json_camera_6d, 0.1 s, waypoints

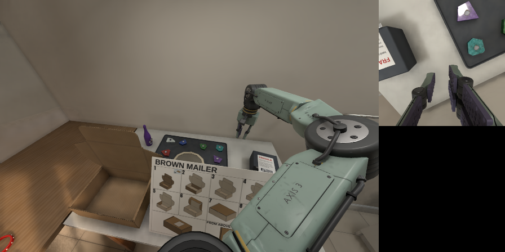R 290 48 697, 1 79 61, -77 -38 51, 22. Base. Camera 1361, 0 -79 -61
{"arm": {"position": [0.290, 0.048, 0.697], "rotation": [-0.642, 0.472, -0.604, -0.767, -0.383, 0.515], "gripper": 0.022}, "base": [0.000, 0.000, 0.000]}

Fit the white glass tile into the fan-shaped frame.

{"arm": {"position": [0.238, 0.042, 0.709], "rotation": [-0.638, 0.470, -0.610, -0.770, -0.384, 0.510], "gripper": 0.022}, "base": [-0.001, 0.000, 0.000]}
